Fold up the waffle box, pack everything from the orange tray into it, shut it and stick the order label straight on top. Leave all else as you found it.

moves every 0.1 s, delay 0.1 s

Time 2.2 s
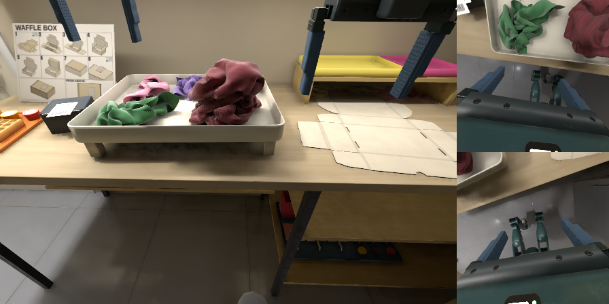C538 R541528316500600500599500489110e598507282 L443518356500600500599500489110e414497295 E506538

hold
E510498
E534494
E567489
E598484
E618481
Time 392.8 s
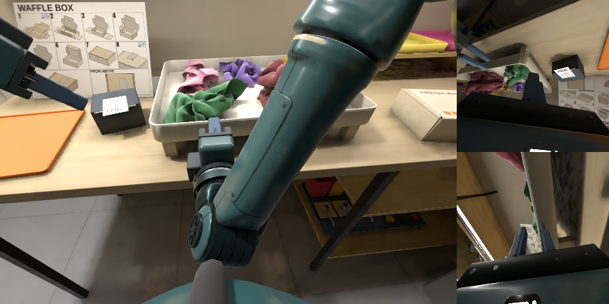C542 R493558331491503600502600497024e533493294 L442541322530579554412500548000e369524252 E496542

B500532500
B500531500
B499529500
B499528500
B500527500
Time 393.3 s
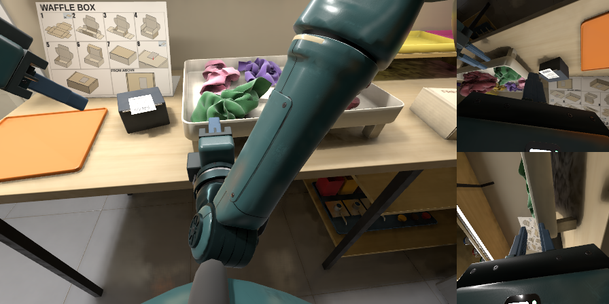C542 R493558331491503600502600497024e533493294 L442541322530579554412500548000e369524252 E496542

B500525500
B499524500
B499523500
B500521500
B500520500
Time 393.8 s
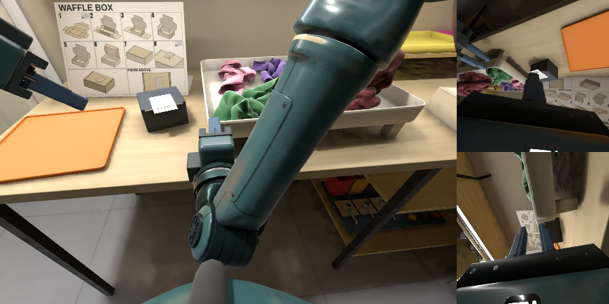C542 R493558331491503600502600497024e535493294 L442541322530579554412500548000e370524252 E496542

B500518500
B500516500
B500515500
B499514500
B499512500
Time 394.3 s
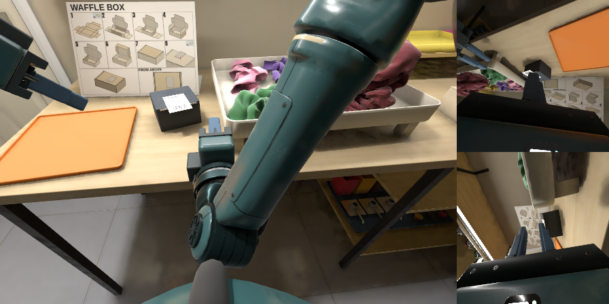C542 R493558331491503600502600497024e533493294 L442541322530579554412500548000e369524252 E496542

B500510500
B500508500
B500506500
B500504500
B500503500
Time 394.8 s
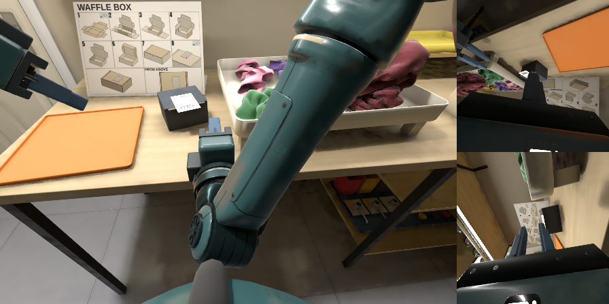C542 R493558331491503600502600497024e534493294 L442541322530579554412500548000e369524252 E496542

hold
hold
hold
R492504511
R483508521
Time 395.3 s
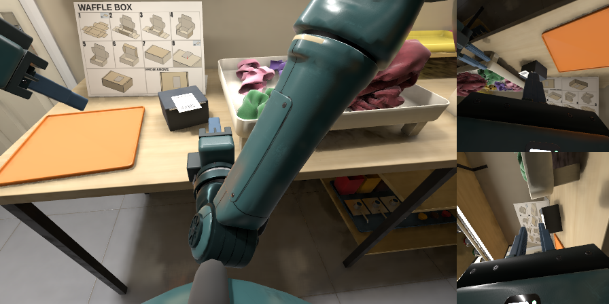C542 R493559332491503600501600497024e533493294 L442541322530579554412500548000e369524252 E496542

R479509525
R480509524
R479508524500500500500
R479508525e498520513
R480509525e502524517
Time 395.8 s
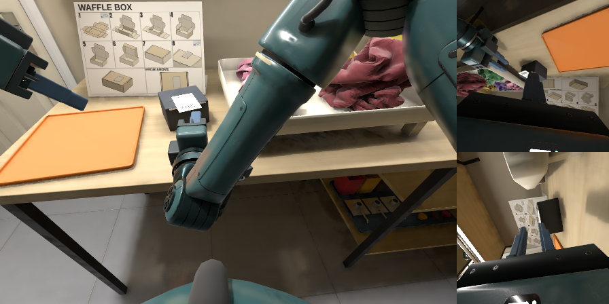C542 R482563345492503600502600497024e529499297 L442541322530579554412500548000e369524252 E496542

R482509524500500501500e503526517
R488506519
R495505515
R499504513
R499503511
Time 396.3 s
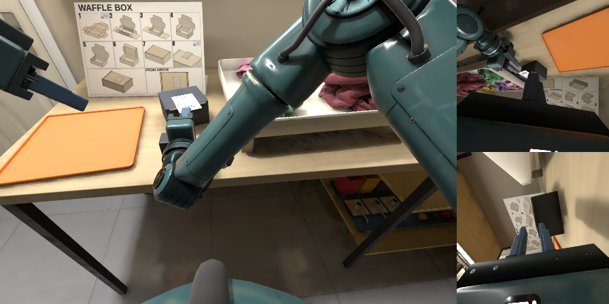C542 R475567357492503600501600497024e530510304 L442541322530579554412500548000e369524252 E496542

R499502507
hold
hold
hold
R500500505500500500503
R500500510500500500496
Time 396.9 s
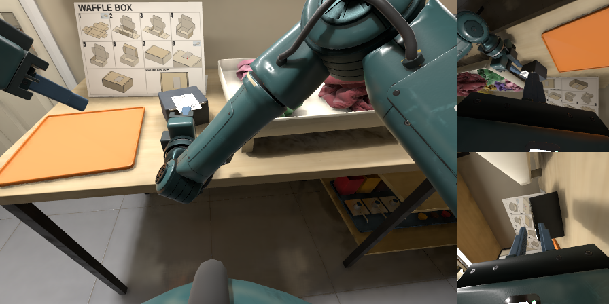C542 R475568359492503600501600497024e530511304 L442541322530579554412500548000e369524252 E496542

R499500512
R499500512500500500492
R499500512
R499500512
R499500511e504506503
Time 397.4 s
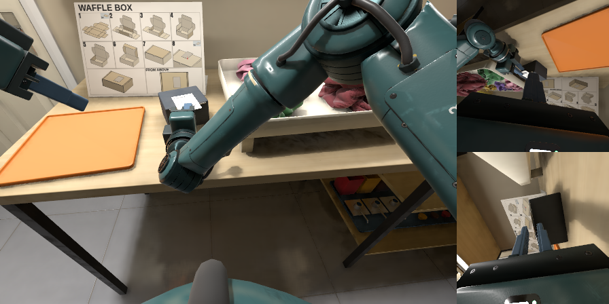C542 R475568365492503600501600497018e530512305 L442541322530579554412500548000e369524252 E496542

R499500511
hold
R500499502500500500503
hold
R500500500500500500495
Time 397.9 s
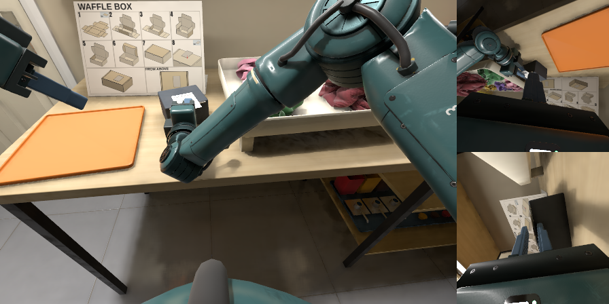C542 R474567369492503600501600497021e532513306 L442540322530579554412500548000e369524252 E496542

hold
hold
R500500500500500500505
hold
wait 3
R500500500500500500484
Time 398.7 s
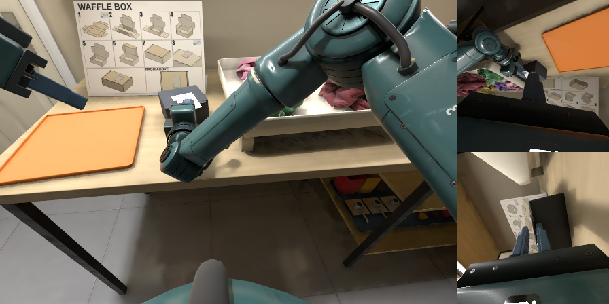C542 R474567369492503600501600497016e532513306 L442540322530579554412500548000e369524252 E496542

hold
hold
hold
hold
hold
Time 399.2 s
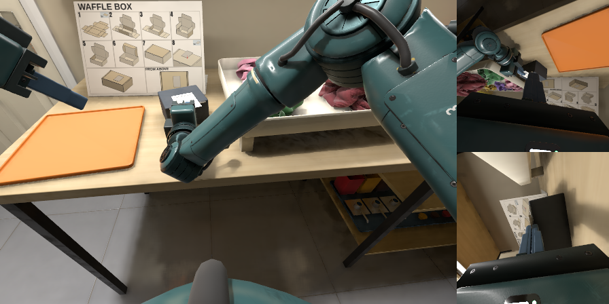C542 R474567369492503600501600497000e532513306 L442540322530579554412500548000e369524252 E496542

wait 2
R500499499
R500497499
R501496497
R502495496
R503494496
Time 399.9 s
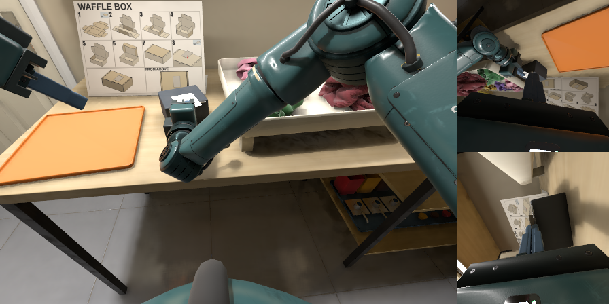C542 R475566368492503600501600497000e532512306 L442540322530579554412500548000e369524252 E496542

R503493495
hold
R500499499
hold
hold
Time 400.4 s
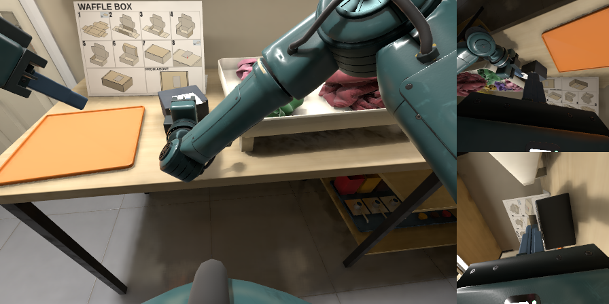C542 R475564367492503600501600497000e533510305 L442540322530579554412500548000e369524252 E496542

hold
R502495497
R503489495
R504485494
R504486494
